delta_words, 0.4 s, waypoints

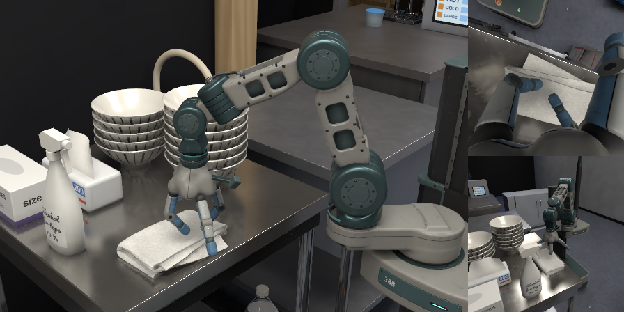R -81 701 1108, 0 100 0, -94 0 -35, 24, tips 0 -22 156, 123 0 139, 0 20 156, -123 0 139. Camera 1583, 0 43 90, 100 -1 0

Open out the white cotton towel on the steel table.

R right 45 down 2 near 8 ccw 13 open 4t500499501i501500499m500503502r499500499
